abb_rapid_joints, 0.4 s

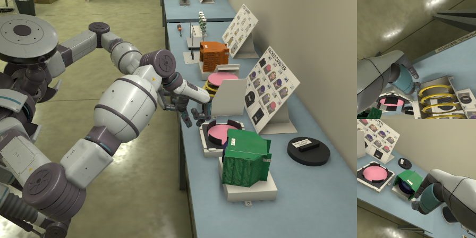R joints 135 58 -70 106 75 -91 46, 753 -289 296, 0 0 -100, 100 -2 0, 3, tips 22 41 152, 24 74 154, 8 54 92. L joints 133 64 -106 126 46 -57 -97, 769 252 56, 99 -2 -16, 16 19 97, 3, tips 21 -41 153, 24 -75 154, 9 -54 93. Torso joints 303. Base. Camera 625 -1220 933, 7 83 -55, 100 -8 0
T_ROB_R: MoveAbsJ [134.8,58.1,-69.8,106.4,75.3,-91.3,46.3], vmax, fine, tool0;
T_ROB_R: g_MoveTo 2.7;
T_ROB_R: Set_thumb [21.7,40.9,152.5];
T_ROB_R: Set_index [24.0,73.6,154.3];
T_ROB_R: Set_middle [8.1,54.3,92.1];
T_ROB_L: MoveAbsJ [133.1,63.8,-106.4,126.4,46.0,-56.9,-96.6], vmax, fine, tool0;
T_ROB_L: g_MoveTo 2.7;
T_ROB_L: Set_thumb [21.2,-41.2,152.7];
T_ROB_L: Set_index [24.2,-74.6,154.4];
T_ROB_L: Set_middle [8.8,-54.0,93.0];
Set_torso [303.1];
Set_base [0.0,0.0,0.0];

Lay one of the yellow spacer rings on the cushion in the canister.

T_ROB_R: MoveAbsJ [134.9,58.0,-69.8,106.3,75.4,-91.4,46.1], vmax, fine, tool0;
T_ROB_R: g_MoveTo 0.0;
T_ROB_R: Set_thumb [22.5,49.4,150.2];
T_ROB_R: Set_index [25.6,64.1,151.4];
T_ROB_R: Set_middle [8.8,54.3,88.4];
T_ROB_L: MoveAbsJ [132.0,66.4,-106.5,127.1,43.1,-55.1,-97.0], vmax, fine, tool0;
T_ROB_L: g_MoveTo 2.8;
T_ROB_L: Set_thumb [21.2,-41.5,152.8];
T_ROB_L: Set_middle [8.8,-54.0,92.6];
Set_base [0.0,-0.1,0.0];
